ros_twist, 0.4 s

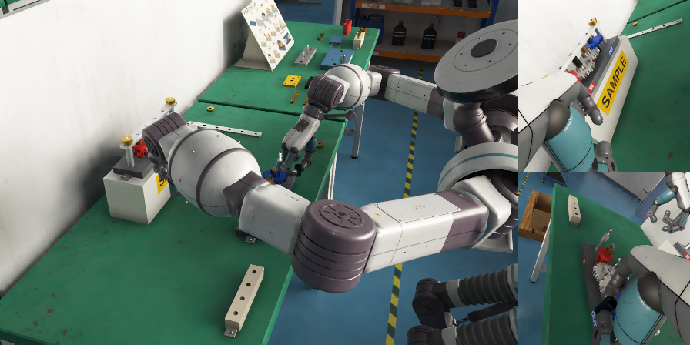R 599 12 77, 4 8 -100, 45 89 9, 6, tips 24 37 133, 27 72 135, 9 56 78. L 848 298 154, 5 -4 -100, -70 71 -7, 16, tips 24 -33 133, 26 -84 135, 9 -54 93. Base. Camera 266 1194 877, 30 -78 -55, -93 -36 0

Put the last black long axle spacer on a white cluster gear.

right_twist: {linear: {x: 0.046, y: 0.070, z: 0.042}, angular: {x: 0.01, y: 0.00, z: -0.66}}
right_gripper: {position: 0.000}
right_thumb: {thumb_x: 0.000, thumb_y: 0.000, thumb_z: 0.000}
right_index: {index_x: 0.000, index_y: 0.000, index_z: 0.000}
right_middle: {middle_x: 0.000, middle_y: 0.000, middle_z: 0.000}
left_twist: {linear: {x: 0.000, y: 0.000, z: 0.000}, angular: {x: 0.00, y: 0.00, z: 0.00}}
left_gripper: {position: 0.016}
left_thumb: {thumb_x: 0.000, thumb_y: 0.000, thumb_z: 0.000}
left_index: {index_x: 0.000, index_y: 0.000, index_z: 0.000}
left_middle: {middle_x: 0.000, middle_y: 0.000, middle_z: 0.000}
cmd_vel: {linear: {x: 0.000, y: 0.000}, angular: {z: 0.000}}
